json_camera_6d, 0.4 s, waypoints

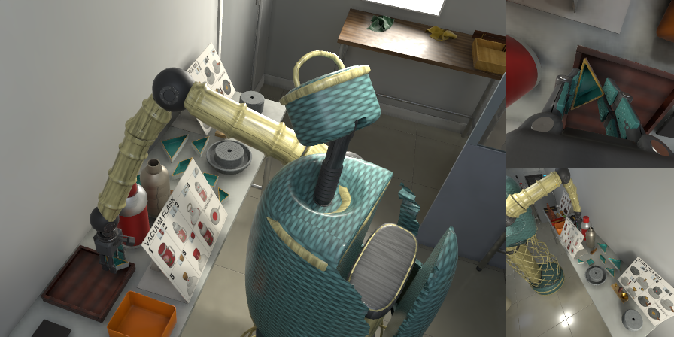R -480 320 1522, -10 72 69, -32 63 -70, 42. Base. Camera 1388, 9 -72 -69
{"arm": {"position": [-0.480, 0.320, 1.522], "rotation": [0.941, 0.291, -0.171, -0.323, 0.632, -0.704], "gripper": 0.042}, "base": [0.000, 0.000, 0.000]}

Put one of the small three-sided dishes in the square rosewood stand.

{"arm": {"position": [-0.479, 0.325, 1.530], "rotation": [0.942, 0.291, -0.169, -0.322, 0.632, -0.705], "gripper": 0.034}, "base": [0.000, 0.000, 0.000]}
